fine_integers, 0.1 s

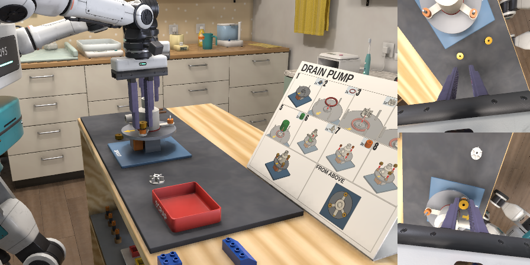R 512 -103 117, 0 0 -100, -91 -42 0, 23. L 516 126 128, 0 0 -100, -100 0 0, 28. Camera 613 -1081 416, 4 95 -32, 100 -4 0
51230,-10303,11671,-26497,16834,-38,2347,51567,12574,12768,-22149,22223,-30,2809

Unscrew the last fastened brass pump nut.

51113,-10304,11669,-29414,10950,-29,44,51528,12566,12799,-22146,22221,-31,2810
